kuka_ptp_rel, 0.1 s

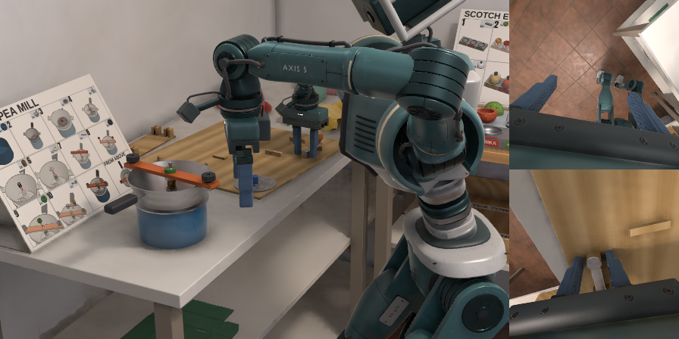R joints 96 131 -106 129 -101 83 -51, 160 -500 885, 0 0 -100, 77 -64 0, 36. L joints -20 127 37 109 126 -89 37, 382 303 1136, 0 0 -100, 0 -100 0, 110. Torso joints 382. Base. Camera 469 1555 1658, -8 -93 -37, -100 9 -3

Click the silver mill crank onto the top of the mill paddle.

; hold
